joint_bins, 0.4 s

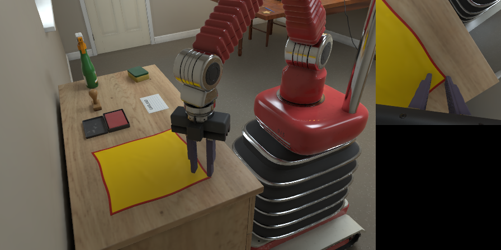R joints -25 29 95 0 56 -20, 550 249 886, 0 0 -100, -72 70 -1, 32. Camera 769 758 1399, -29 -78 -56, -92 39 -6

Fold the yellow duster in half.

128 129 129 128 126 128 63
